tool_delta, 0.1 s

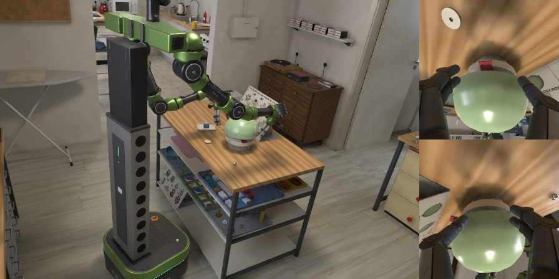R 421 948 1957, -42 90 15, -35 0 -94, 72, tips 0 -45 146, 12 44 147, -12 44 147. L 174 947 2085, 36 90 -25, 57 1 82, 102, tips 0 61 146, 12 -58 147, -12 -59 147. Base. Camera 1093, 4 47 88, 100 -9 0

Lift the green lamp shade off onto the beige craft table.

R499500516500500500500t500500500i500500500m500500500 L500501516500500500478t500488500i500512500m500512500 B500500500
